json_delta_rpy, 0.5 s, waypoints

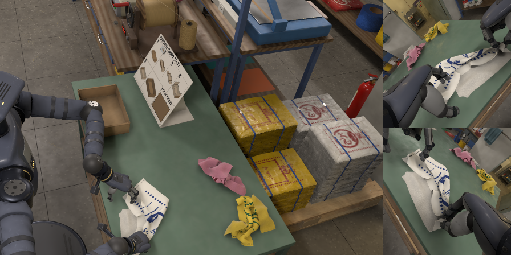R 421 -366 878, -4 9 -100, 90 44 0, 0, tips 16 35 124, 23 49 125, 6 48 126, -10 43 56, -22 42 51. L 424 -168 918, -2 -4 -100, -95 33 0, 67, tips 15 -5 125, 24 -86 125, 6 -87 125, -10 -40 66, -21 -39 60. Base. Camera 226 -1037 2270, 33 62 -72, 93 -36 11

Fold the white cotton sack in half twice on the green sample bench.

{"right": {"position": {"x": -0.2, "y": -0.4, "z": -0.4}, "thumb": {"thumb_x": 1.4, "thumb_y": 24.2, "thumb_z": -9.8}, "index": {"index_x": -2.2, "index_y": -11.0, "index_z": -4.8}, "middle": {"middle_x": -1.0, "middle_y": -12.0, "middle_z": -7.1}, "ring": {"ring_x": -0.2, "ring_y": 0.3, "ring_z": -0.2}, "little": {"little_x": 0.7, "little_y": -0.8, "little_z": 0.6}}, "left": {"position": {"x": -8.6, "y": -35.6, "z": -47.2}, "rotation": {"roll": -0.8, "pitch": 0.5, "yaw": 2.8}, "grip": 0.52, "thumb": {"thumb_x": 0.0, "thumb_y": -8.8, "thumb_z": 0.1}, "index": {"index_x": 0.0, "index_y": 8.4, "index_z": 0.0}, "middle": {"middle_x": 0.0, "middle_y": 8.5, "middle_z": 0.0}, "ring": {"ring_x": -0.4, "ring_y": 0.0, "ring_z": -0.6}, "little": {"little_x": -0.6, "little_y": 0.0, "little_z": -0.6}}}
